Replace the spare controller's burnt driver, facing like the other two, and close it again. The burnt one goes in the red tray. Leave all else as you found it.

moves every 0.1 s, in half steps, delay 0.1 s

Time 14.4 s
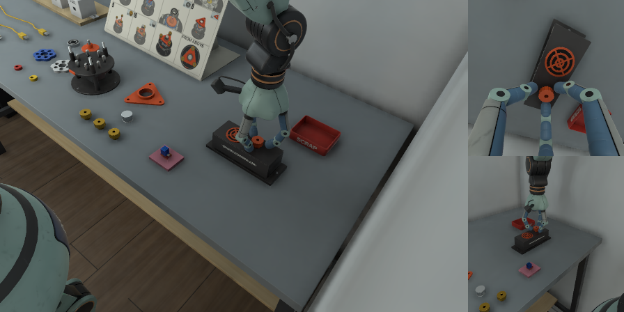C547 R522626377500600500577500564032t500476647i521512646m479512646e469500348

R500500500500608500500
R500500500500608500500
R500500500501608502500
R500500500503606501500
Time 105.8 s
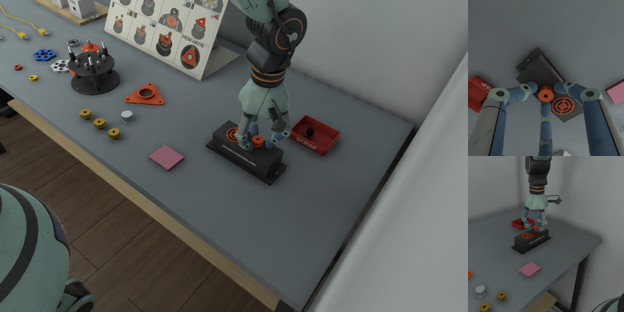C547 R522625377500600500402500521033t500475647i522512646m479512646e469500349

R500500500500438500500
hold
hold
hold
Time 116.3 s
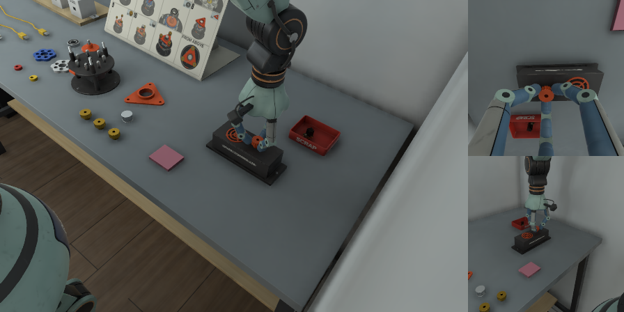C547 R522626377500600499474501597020t500482647i517509646m485509646e469500349

R500498500502604499500
R500498500501602502500
R500500500501602502500
R500500500500602500500
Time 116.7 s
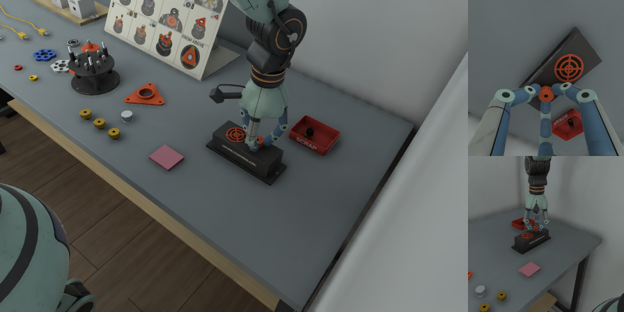C547 R522626377500600499550501587020t500482647i516509646m484509647e469500349

R498500501500602500500
R499500503502602499500
R500500500502602499500
R500498500500602500500
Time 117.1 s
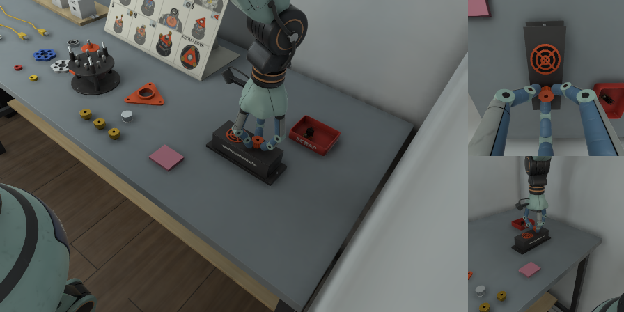C547 R522626377500600499596500527020t500482647i516509646m484508647e469500349

R501500502501604502500
R501500502502602499500
R500498500502602499500
R500500500500602500500
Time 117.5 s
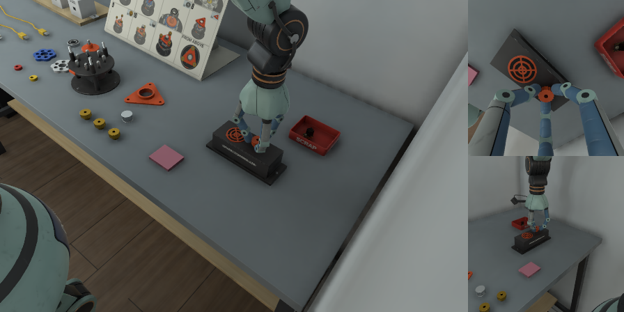C547 R522626377500600500587500451020t500482647i516509646m484508647e469500349

R501500502500602500500
R501498502500604500500
R500500500500602500500
R500500500500602500500
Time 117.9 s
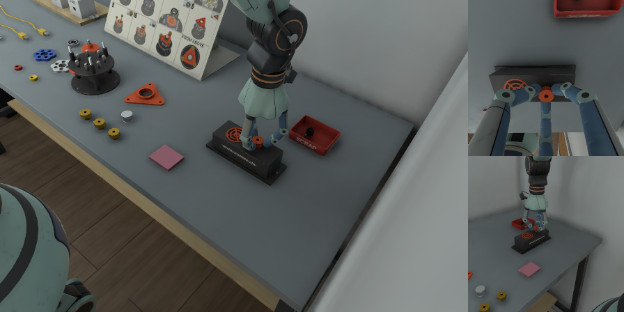C547 R522626377500600500527500404020t500482647i516510646m484509647e469500349

R500500500502602499500
R500500500502602499500
R500498500500602500500
R500500500500578500500
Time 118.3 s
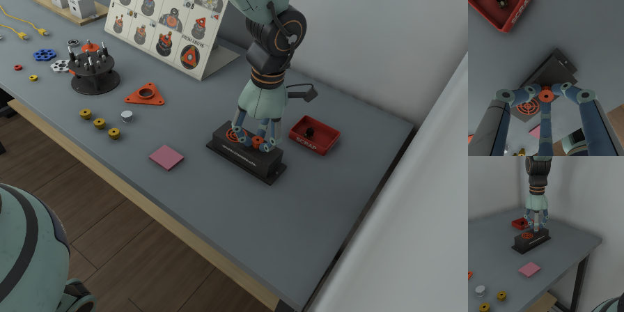C547 R522626377500600501451501413020t500482647i516510646m484509647e469500348

R500500500500536500500
hold
hold
R500498500500496500500t500507497i493495497m508495496
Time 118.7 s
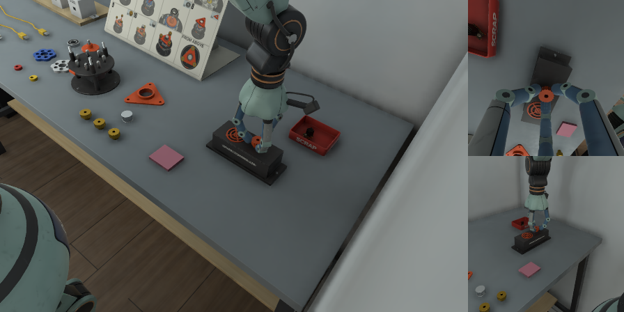C547 R522626377500600500424500435020t500482647i516509646m484509647e469500349

R500498500500486500500t500502499i498498499m503498499
R500500500500448500500t500499500i501500500m499501500
R500500500500410500500t500497500i503501500m497502500
R500500500500394500500t500495500i504502500m496503500
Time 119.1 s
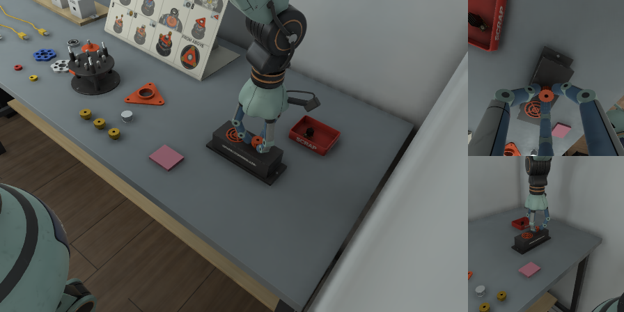C547 R522626377500600500437500422022t500481647i517510647m483509647e469500349

R500500500500390500500t500495500i505503500m496503500
R500500500500392500500i502501500
R500500500499392498500
R500500500499392498500
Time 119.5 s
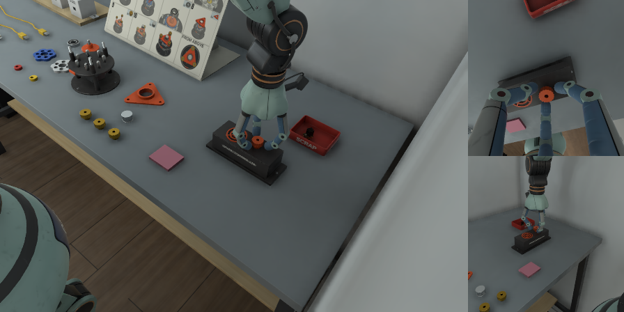C547 R522626377500600501514501401033t500476647i522512647m479512647e469500348

R500500500500390500500
R500500500500392500500
R500500500500392500500
R500500500498392501500
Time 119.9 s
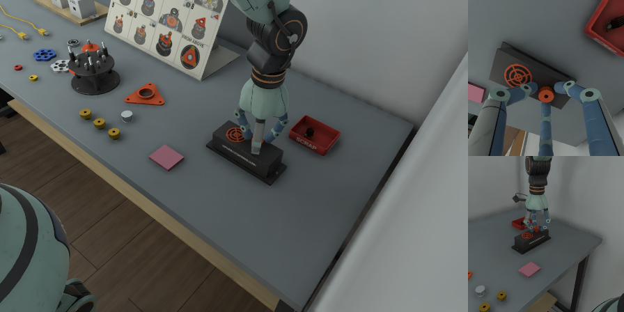C547 R522626377500600500583500444033t500475647i521512647m478512647e469500349

R500500500497392499500
R500500500500392500500
R500500500500392500500
R502500499500392500500
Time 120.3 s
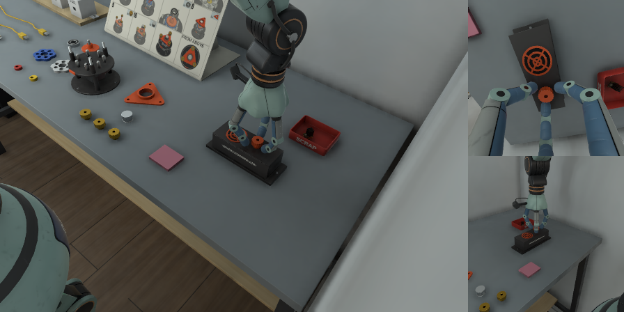C547 R522626377500600500597500523033t500475647i521512647m478512647e469500349

R500500500500392500500
R500500500500392500500
R500500500499392498500
R500500500499392498500
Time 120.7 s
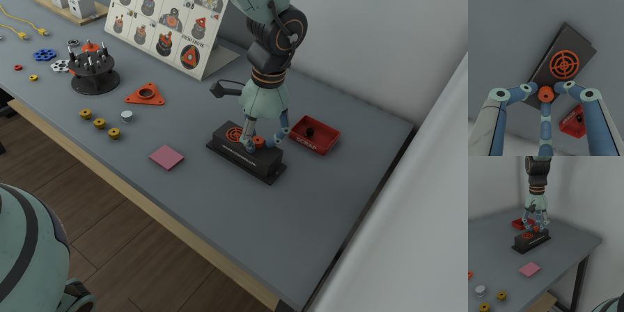C547 R522626377500600500549500587033t500475647i521512647m478512647e469500349

R500500500500392500500
R500500500498392501500
R500500500499390498500
R500500500500390500500
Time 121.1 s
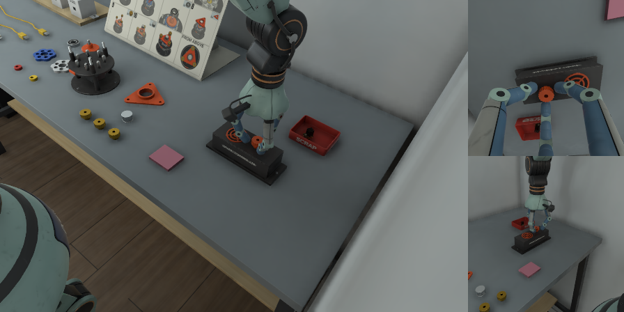C547 R522626377500600500468500595033t500475647i521512647m478512647e469500349

R500500500500390500500
R500500500499394498500
R500500500499392498500
R498500501500390500500
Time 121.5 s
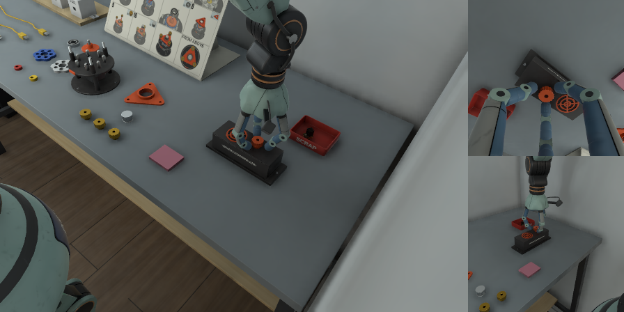C547 R522626377500600500409500541033t500475647i521512647m478512647e469500349

R500500500500398500500
R500500500500438500500
R500500500
hold
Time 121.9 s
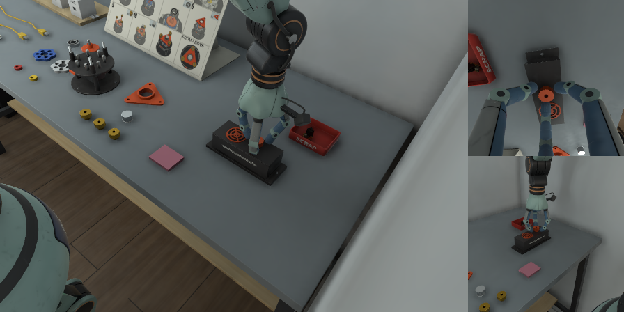C547 R522626377500600501404500474033t500475647i521512647m478512647e469500348

R500500500499500498500
hold
R500500500500500500500
hold
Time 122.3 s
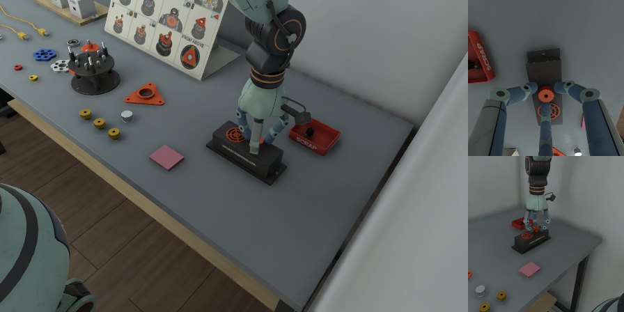C547 R522626377501600500404501472033t500475647i521512647m478512647e469500349

Rt500506500i496498500m505497500
hold
Rt500506500i496498500m505497500
Rt500506500i495498500m506497500
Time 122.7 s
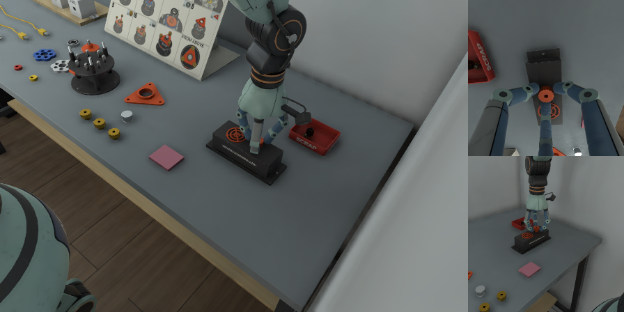C547 R522626377500600500404500472026t500480647i519511647m481510647e469500349

Rt500501500i495497500m506497500
Rt500505498i495497498m506497497
Rt500511494i487492492m514492491
Rt500518491i480489487m521488486
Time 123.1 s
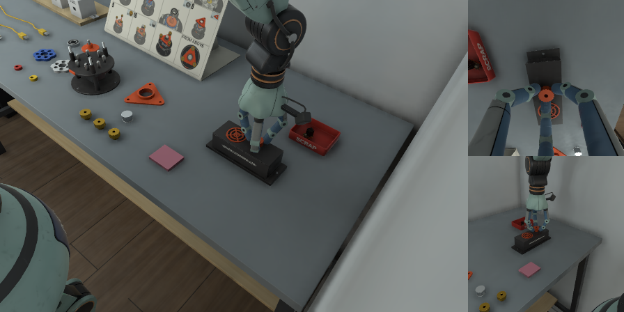C547 R522626377500600500404500472021t500481647i517509647m484509648e469500349

R500500500500508500500t500519490i479488487m522488486
R500498500500542500500t500518491
R500498500500578500500m521487486
R500498500500596500500i479490487
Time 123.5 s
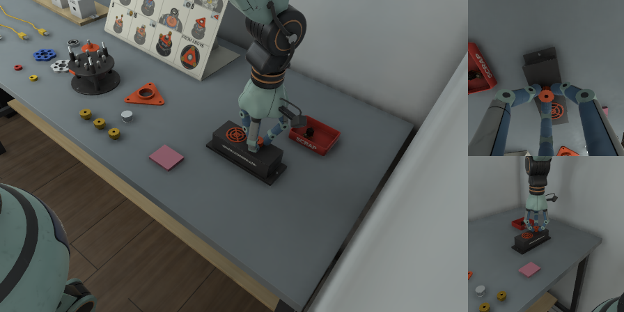C547 R522626377500600500400500495019t500483647i516508646m485509647e469500349

R500498500501598502500
R500498500501600502500
R500498500500600500500
R498498501500598500500
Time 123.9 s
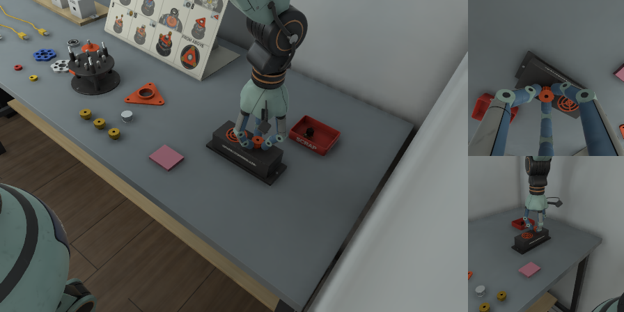C547 R522626377500600500423500564019t500483647i516508646m485509647e469500349

R498498501500596500500
R500498500500582500500
R500498500500566500500
R500498500500558500500m520486487
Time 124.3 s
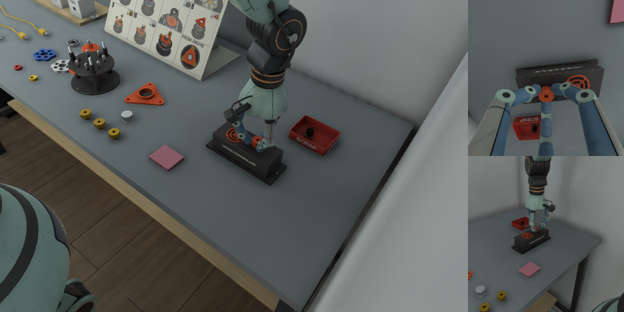C547 R522626377500600499480501598019t500483647i516508646m485509647e469500349

R500498500502556499500
R500498500502556499500
R500498500501558502500
R501498502501558502500
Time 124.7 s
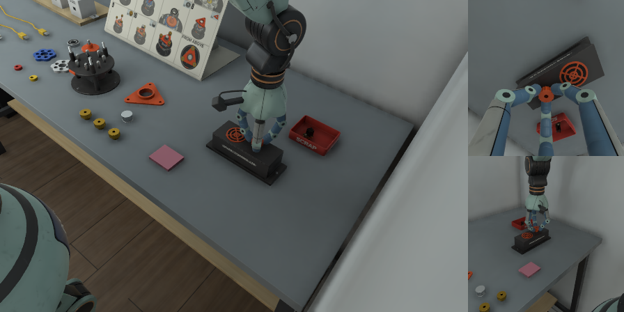C547 R522626377500600500523500597019t500483647i516508646m485509647e469500349

R498498501500558500500i478492487m520485486
R498498501500556500500m517483487
R498500501500492500500
Ri475495487m515481487
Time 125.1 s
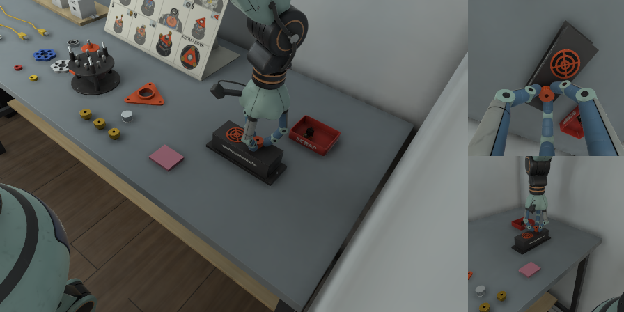C547 R522626377500600499557501582019t500483647i518506646m487511646e469500349

hold
hold
hold
R500500500500510500500
R500500500500518500500t500520489i474492485m520481484
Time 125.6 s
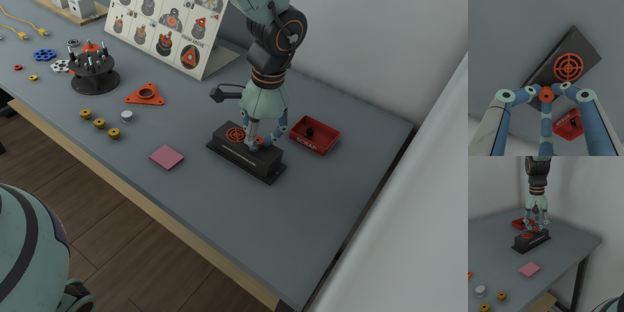C547 R522626377500600499545501589019t500483647i517508646m485509646e469500349

R500500500500522500500i473492484m521480483
R500500500500522500500
R501498502500516500500m520480484
R501498502500510500500
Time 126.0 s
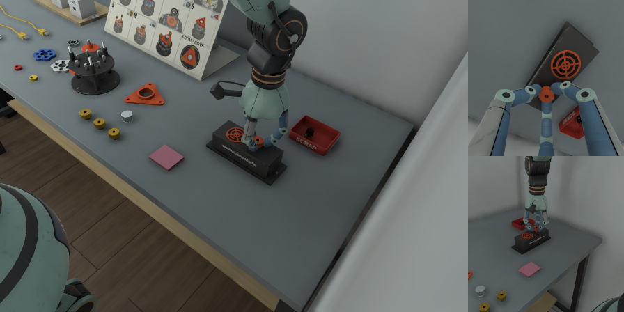C547 R522626377500600499558501582019t500483646i517507646m486510646e469500349

R501500502502508499500t501520489i471494484m519479484
R500500500500500500500
hold
Rt501520489i471495484m519478483
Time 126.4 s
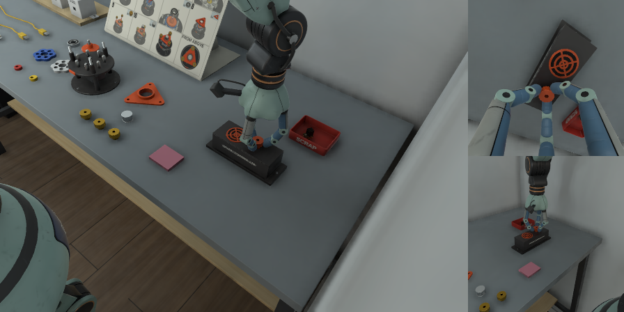C547 R522626377500600499561501580019t500483646i517507646m486510646e469500349

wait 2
Rt501518491i474492485m520482485
R500498500t500508496i488497495m509491495
R500496500t500499500i500501500m499500500
R500492500t500497500i502502500m498501500
R500482500t500496500i503503500m496501500
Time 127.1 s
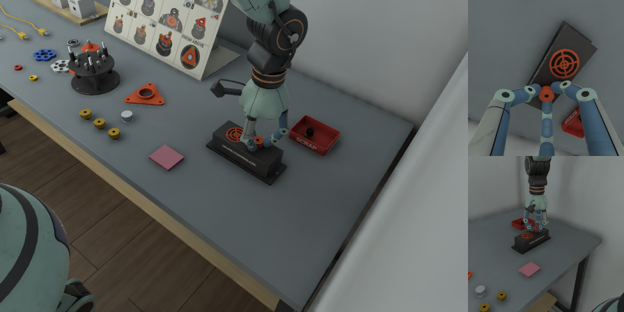C547 R522626377500600499560501580022t500481647i519507646m485511647e469500349

R500470500502500499500t500487500i510508500m488505500
R500456500t500487500i510508500m487506500
R497444499t500491500i507506500m490504500
R496434498m496502500
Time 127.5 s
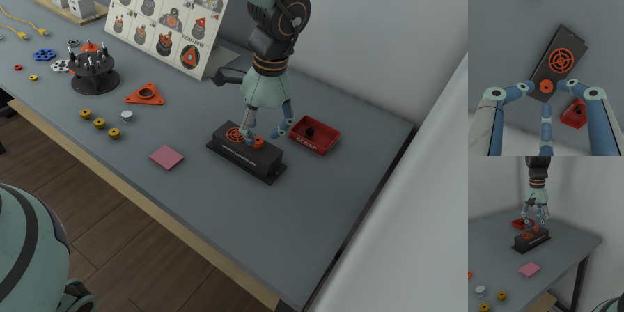C547 R522618377500600500560500580046t500468647i528515646m474516647e467497347

R493430495i500501500m499500500
R483446491
R476466486
R476484486
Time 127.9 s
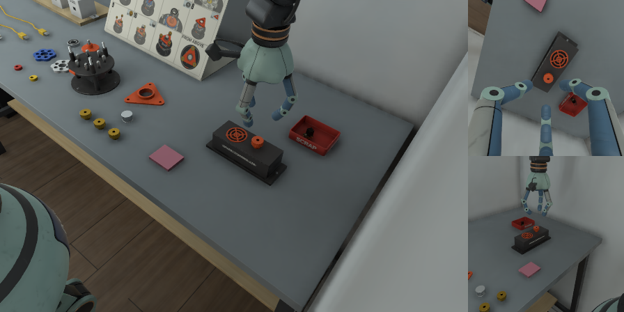C547 R519605375500600500560500580050t500467647i529516646m472517647e459490343

R480496489
R487500494
hold
hold
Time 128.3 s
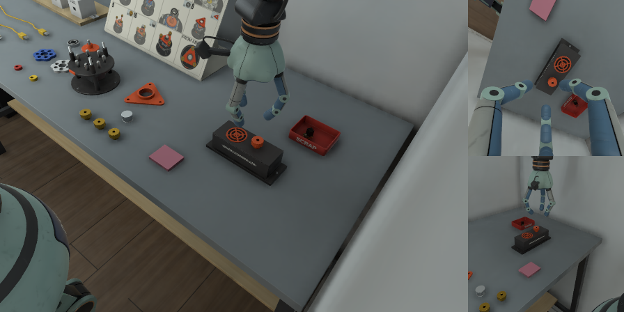C547 R516604373500600500560500580050t500467647i529516646m472517647e456487341

hold
hold
hold
hold
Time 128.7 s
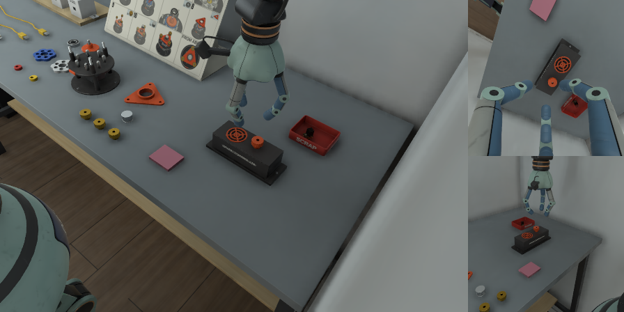C547 R516604373500600500560500580050t500467647i529516646m472517647e456487341

hold
hold
hold
hold
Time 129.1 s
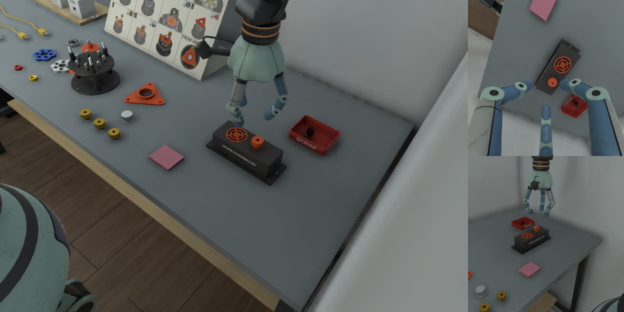C547 R516604373500600500560500580050t500467647i529516646m472517647e456487341

done
